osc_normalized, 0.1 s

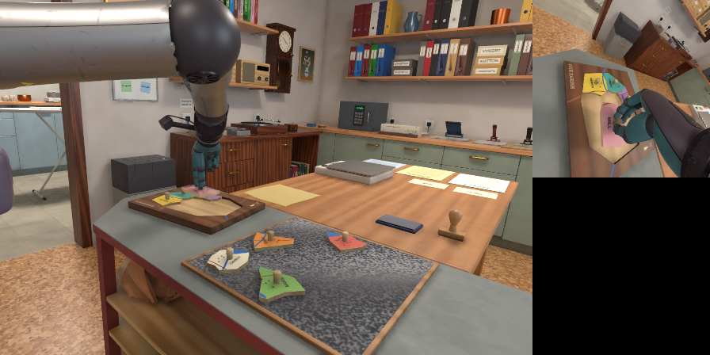R 612 53 98, 0 -1 -100, 63 77 0, 7, tips 15 37 124, 24 59 125, 6 58 125, -10 42 60, -21 40 54. Camera -14 -565 330, 82 53 -24, 55 -83 5

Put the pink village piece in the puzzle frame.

[-0.016, 0.053, -0.019, 0.007, 0.010, 0.076, 1.00, 0.000, 0.000, 0.000, 0.000, 0.000, 0.000, 0.000, 0.000, 0.000, 0.000, 0.000, 0.000, 0.000, 0.000, 0.000]
